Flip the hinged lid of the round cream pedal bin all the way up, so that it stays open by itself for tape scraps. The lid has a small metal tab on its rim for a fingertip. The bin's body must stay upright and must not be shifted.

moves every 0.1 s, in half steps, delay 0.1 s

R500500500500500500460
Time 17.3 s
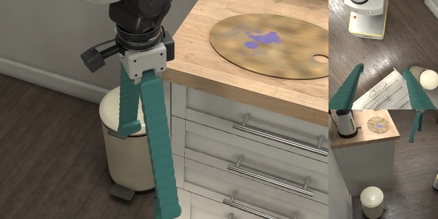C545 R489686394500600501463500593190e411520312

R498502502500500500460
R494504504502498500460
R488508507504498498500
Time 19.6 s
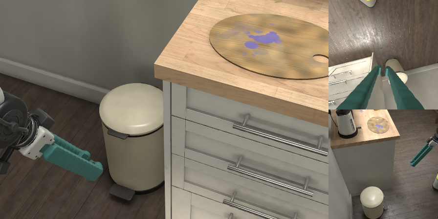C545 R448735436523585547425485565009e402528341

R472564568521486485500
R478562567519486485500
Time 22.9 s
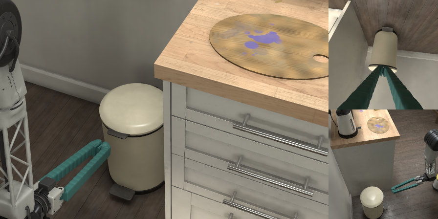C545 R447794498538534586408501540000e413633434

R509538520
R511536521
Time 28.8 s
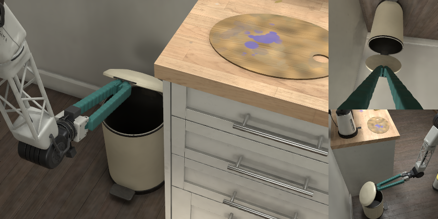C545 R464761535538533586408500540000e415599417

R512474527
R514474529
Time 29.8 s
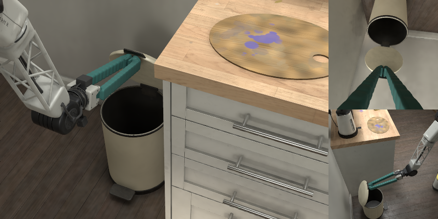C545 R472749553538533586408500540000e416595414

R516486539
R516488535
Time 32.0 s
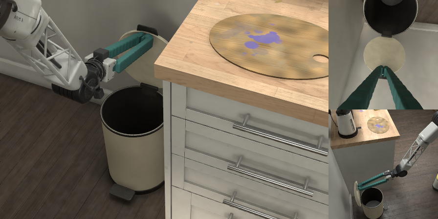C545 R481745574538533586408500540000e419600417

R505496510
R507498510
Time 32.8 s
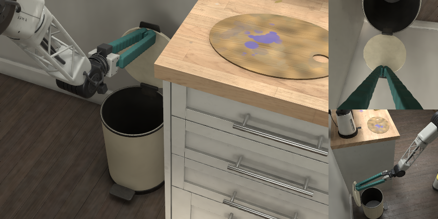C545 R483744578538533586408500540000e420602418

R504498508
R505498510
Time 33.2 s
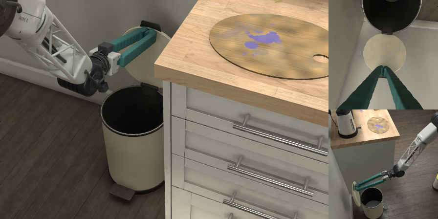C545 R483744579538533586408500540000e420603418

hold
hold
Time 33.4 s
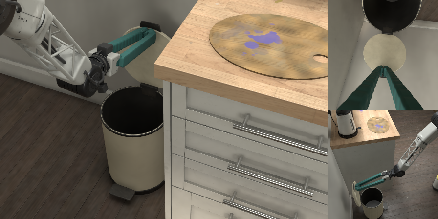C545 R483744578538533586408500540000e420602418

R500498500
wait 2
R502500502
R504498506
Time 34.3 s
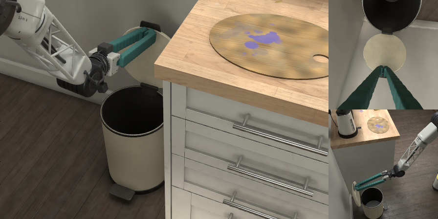C545 R483744578538533586408500540000e420602418

R500500500
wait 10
R502498500
R502498502
hold
R500498500
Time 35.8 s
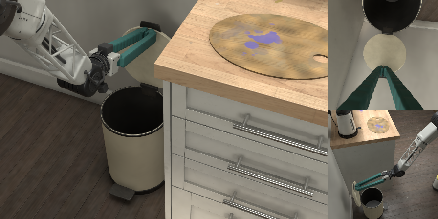C545 R483744578538533586408500540000e420602418

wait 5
R498500492
R495500486
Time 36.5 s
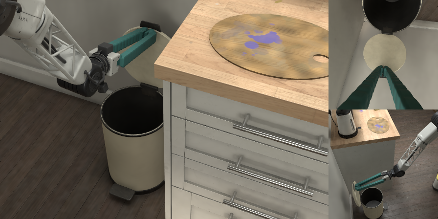C545 R483744578538533586408500540000e420602418

R491498478
R488500473
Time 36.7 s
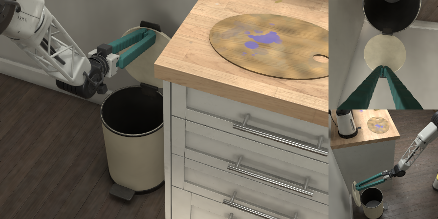C545 R482744576538533586408500540000e419601417

R486498469
R486500467
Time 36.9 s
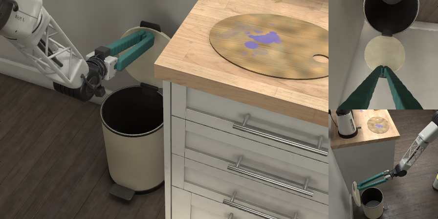C545 R481744572538533586408500540000e419599416

R488500473
R491500480
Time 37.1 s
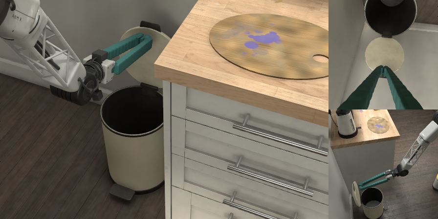C545 R479744569538533586408500540000e418598416

R495500488
hold
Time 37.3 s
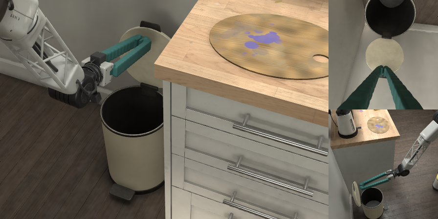C545 R479744568538533586408500540000e418597415

hold
hold
R498498496500500500540
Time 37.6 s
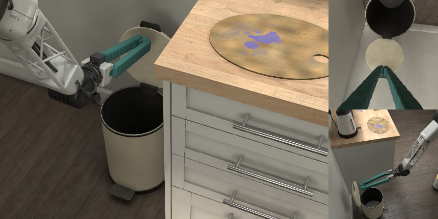C545 R479744568538533586408500540000e418597415

R496498492500500500540
R491498484500500500540
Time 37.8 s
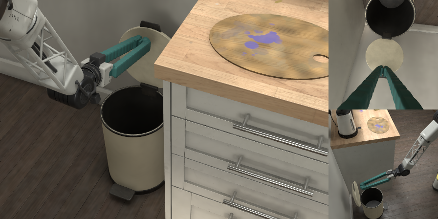C545 R478744567538533586408500540000e418597415

R489496477500500500540
R484496465500500500540
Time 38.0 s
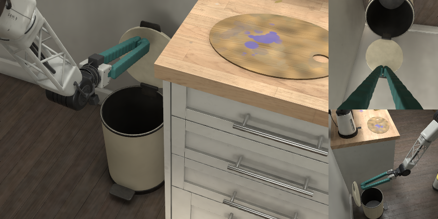C545 R477744565538533586408500540003e417595414

R482498457500500500540
R479496451500500500540
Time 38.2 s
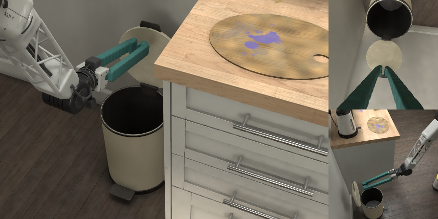C545 R476744561538533586408500540015e417594414

R477494449500500500540
R475494445500500500540
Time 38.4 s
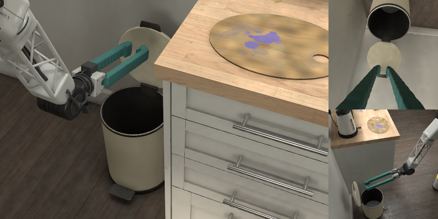C545 R473743555538533587408500540037e416591412

R473496443498500500540
R473492439500500500540
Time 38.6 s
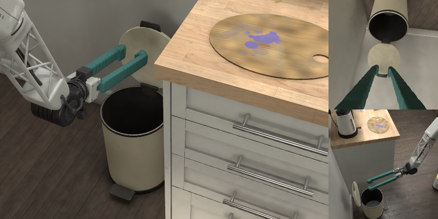C545 R470743549538533586408500540055e415588410

R472490437500500500540
R472490433500500500540
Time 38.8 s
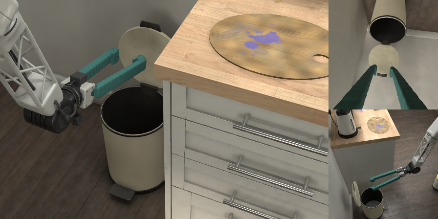C545 R467742542538533587408500540073e414585409

R470484432500500500540
R468482432500500500540
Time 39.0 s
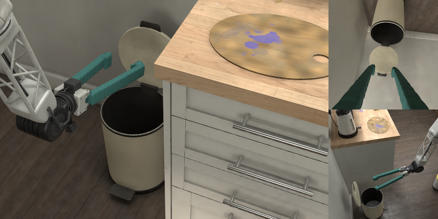C545 R464740535538533587408500540091e412582406

R466482434498500500540
R468480436498500500540
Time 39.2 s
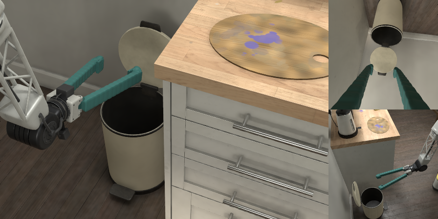C545 R460739528537533587408500540109e411578404

R472478437500500500540
R477482441500500500540
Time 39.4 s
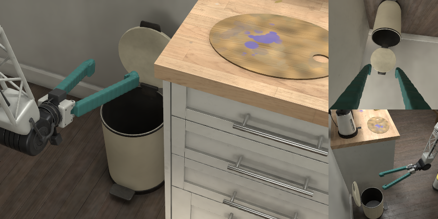C545 R457736521537533587408501540127e409575402

R477482445500500500540
R477484449500502500540
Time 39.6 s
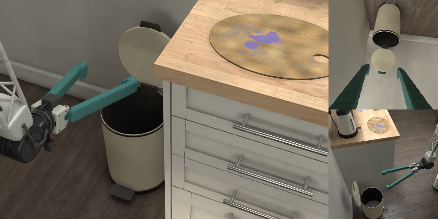C545 R455734515537533587408501539145e408572399

R479484455500502500540
R482486463500500500536
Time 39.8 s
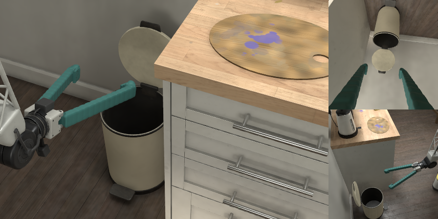C545 R452733510538533586408501540163e406570398

R486488471
R489492481
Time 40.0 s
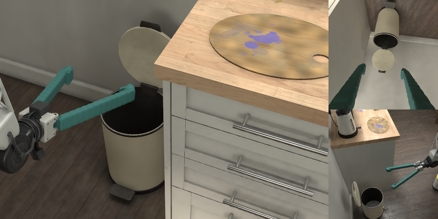C545 R451732507538533586408500540181e405568397

R493494488
hold
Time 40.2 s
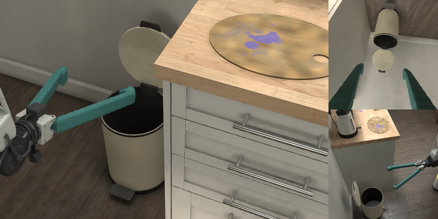C545 R450731505538533586408500540190e405568396

R500498498
hold
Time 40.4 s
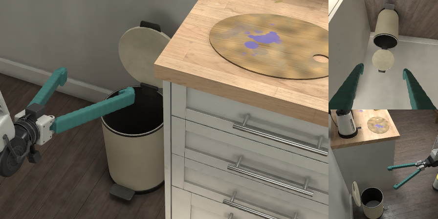C545 R450731505538533586408500540190e405568396

hold
hold
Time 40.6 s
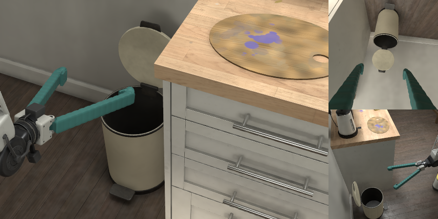C545 R450731505538533586408500540190e405567396

hold
hold
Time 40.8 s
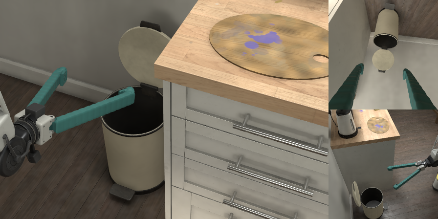C545 R450731505538533586408500540190e405567396

hold
hold
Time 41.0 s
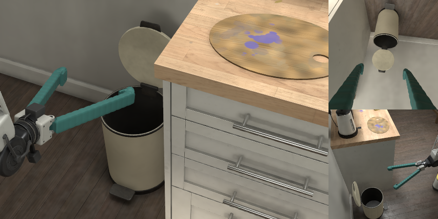C545 R450731505538533586408500540190e405567396

done
